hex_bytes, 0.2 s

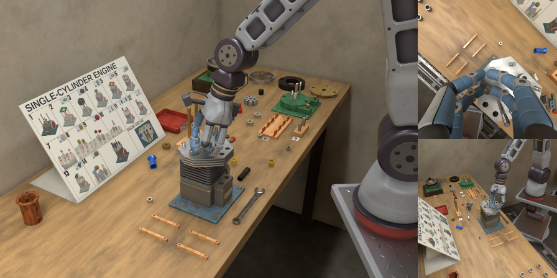R -16 569 892, -31 95 -5, -26 -3 96, 1, tips 19 -10 144, 18 7 144, -18 13 146, -18 -13 146. Base. Camera 761, 0 52 86, 100 0 0

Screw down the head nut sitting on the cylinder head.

80282980F7A971EA87F3980084C7D780079A7CD8007967C98008727CB800800800
